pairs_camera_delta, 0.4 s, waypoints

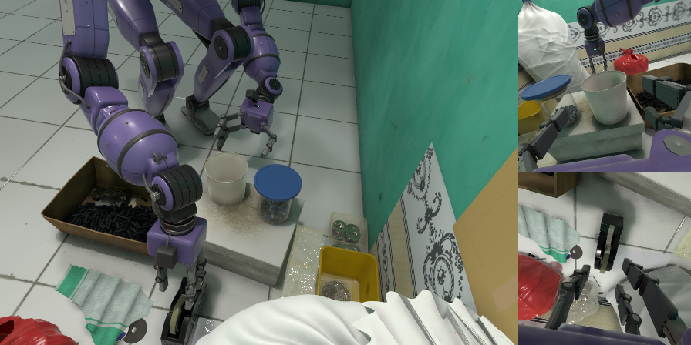R -169 239 694, -11 86 50, 98 19 -11, 55. L -54 -64 921, -35 79 -50, -94 -28 20, 128. Camera 839, 6 -70 -72

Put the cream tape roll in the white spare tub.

R: position x=-6 y=+51 z=+34 rotation rx=-0.3 ry=+0.3 rz=-0.3 | L: position x=+0 y=+0 z=+0
